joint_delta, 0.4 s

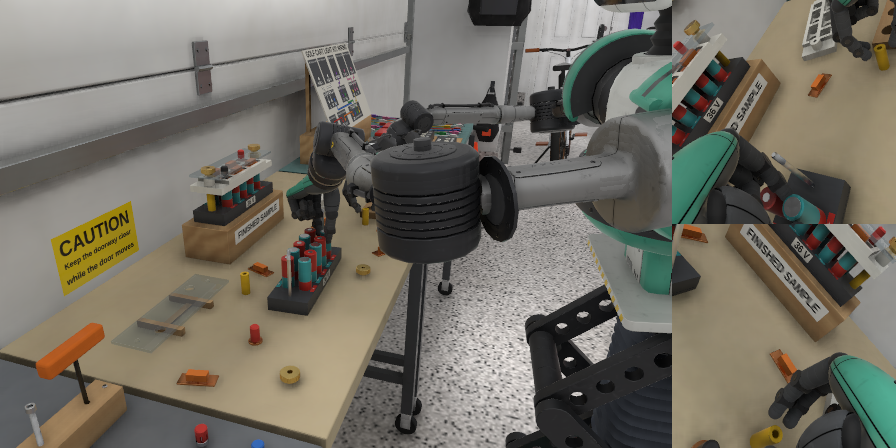R joints 34 71 -34 115 59 -58 24, 497 -287 896, -1 0 -100, 97 26 -1, 21, tips 15 29 125, 24 65 126, 6 65 125, -10 41 66, -21 39 60. L joints 89 27 -90 93 71 -52 28, 528 -55 924, -5 -4 -100, -71 70 0, 10, tips 15 -29 124, 16 -62 126, 7 -45 63, -10 -43 55, -22 -42 50. Torso joints 257. Base. Camera 278 766 1298, 24 -89 -38, -96 -27 0

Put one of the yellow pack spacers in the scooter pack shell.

R489493492493482515502500t500499500i500500500m500500500l500500500 L535584510589507464536507t500505500i499494500m500501507r500502506l501503505
